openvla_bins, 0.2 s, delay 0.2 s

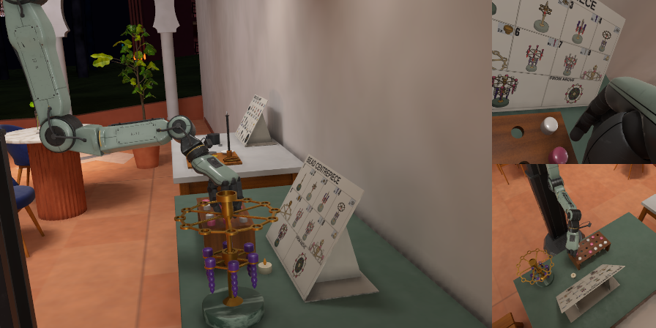R -56 131 1335, 6 97 21, 82 7 -57, 22, tips 19 28 148, 20 84 150, 8 52 89, -13 48 80. Camera 594, -5 -97 -23

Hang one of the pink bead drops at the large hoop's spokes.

128 130 128 128 128 128 49 128 128 128 128 128 128 128 128 128 128 128 128
